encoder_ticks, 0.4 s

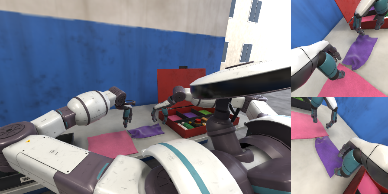R joints 129 55 -87 115 76 -60 30, 737 -135 916, 1 2 -100, 83 56 1, 48, tips 21 24 153, 30 92 154, 6 92 154. L joints 126 49 -81 110 75 -65 32, 766 99 932, 1 -2 -100, -84 54 -1, 48, tips 21 -24 153, 30 -92 155, 6 -92 155. Torso joints 277. Base. Camera -59 343 1361, 87 -40 -28, -41 -91 2
3520,2677,1058,3359,2916,1361,2394,48,21,24,153,30,92,154,6,92,154,3485,2608,1122,3305,2898,1312,2407,48,21,-24,153,30,-92,155,6,-92,155,277,0,0,2048

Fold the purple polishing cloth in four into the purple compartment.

3516,2668,1041,3389,2790,1297,2626,49,21,24,153,30,92,154,6,92,154,3490,2563,1091,3353,2761,1227,2684,48,21,-24,153,30,-92,155,6,-92,155,276,0,0,2048
